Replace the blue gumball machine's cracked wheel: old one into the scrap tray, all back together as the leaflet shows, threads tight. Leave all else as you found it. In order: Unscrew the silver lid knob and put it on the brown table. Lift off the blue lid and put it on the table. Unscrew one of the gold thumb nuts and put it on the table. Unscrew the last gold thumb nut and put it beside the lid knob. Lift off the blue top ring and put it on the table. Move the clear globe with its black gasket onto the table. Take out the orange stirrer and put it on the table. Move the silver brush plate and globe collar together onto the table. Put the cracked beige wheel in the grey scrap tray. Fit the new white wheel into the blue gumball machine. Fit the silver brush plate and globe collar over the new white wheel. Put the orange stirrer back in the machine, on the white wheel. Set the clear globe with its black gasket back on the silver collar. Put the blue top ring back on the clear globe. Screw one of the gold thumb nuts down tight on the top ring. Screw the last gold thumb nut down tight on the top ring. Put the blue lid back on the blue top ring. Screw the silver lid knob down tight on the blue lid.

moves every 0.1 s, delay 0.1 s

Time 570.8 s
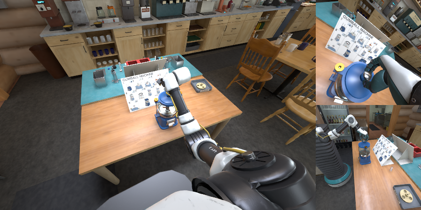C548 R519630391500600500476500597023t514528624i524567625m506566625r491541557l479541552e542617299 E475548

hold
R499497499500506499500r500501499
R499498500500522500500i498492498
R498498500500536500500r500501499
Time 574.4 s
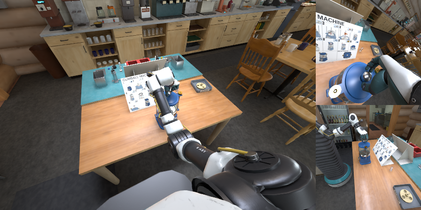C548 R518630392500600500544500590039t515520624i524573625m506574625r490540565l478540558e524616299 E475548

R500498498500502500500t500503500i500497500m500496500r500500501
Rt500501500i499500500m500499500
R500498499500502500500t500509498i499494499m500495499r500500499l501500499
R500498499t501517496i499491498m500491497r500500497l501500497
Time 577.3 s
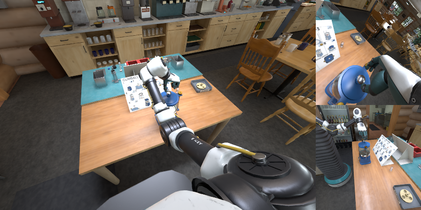C547 R521620392500600500581500558044t514517624i524576625m507576625r490540564l479539558e517607307 E475548

R549482509500471500500
R552486509500471501500
R551490508500471501500
R550493508500471500500
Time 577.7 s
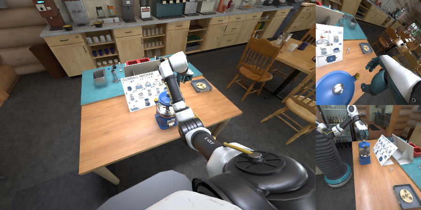C548 R539614396500600500554500584044t515517624i524577626m507576625r490540566l479539560e538609309 E475548

R546494508500473500500
R537496507500479500500
R526497505500485501500
R513498502
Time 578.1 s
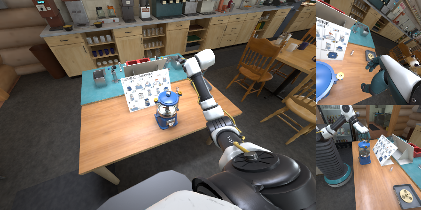C548 R557612399500600499521501598044t515517624i524577626m507576625r490540566l479539560e565604307 E475548

R505498500
R500498499501500500500
hold
R500498499
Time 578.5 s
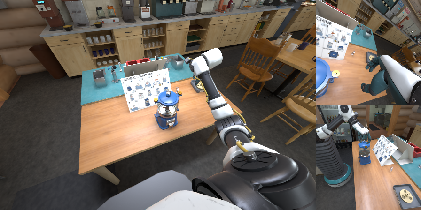C548 R560612400500600499514501599044t515517624i524577626m507576625r490540566l479539560e571602307 E475548

hold
hold
hold
hold
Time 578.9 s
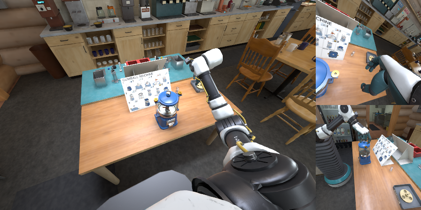C548 R560612400500600500514500599044t515517624i524577626m507576625r490540566l479539560e571602306 E475548

hold
hold
hold
hold
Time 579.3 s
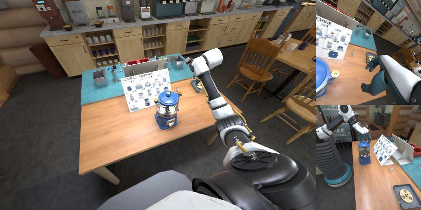C548 R560612400500600500514500599044t515517624i524577626m507576625r490540566l479539560e571602306 E475548

hold
hold
hold
hold
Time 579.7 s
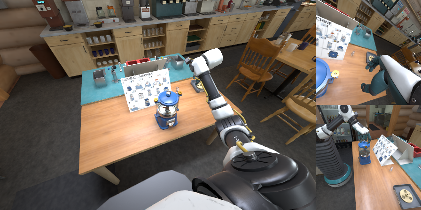C548 R560612400500600500514500599044t515517624i524577626m507576625r490540566l479539560e571602306 E475548

done
